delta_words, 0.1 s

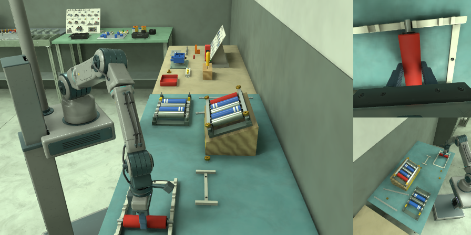R -124 754 745, 0 100 0, -7 0 -100, 39. Base. Camera 1637, -1 46 89, 100 3 0

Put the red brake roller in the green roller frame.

R right 1 up 23 away 2 close 9 B500500500
